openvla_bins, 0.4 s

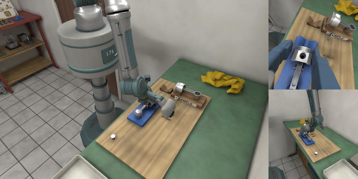R 104 52 862, 44 27 86, 79 33 -51, 59. Camera 675, -4 -76 -65

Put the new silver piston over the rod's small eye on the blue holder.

130 121 120 128 128 128 167
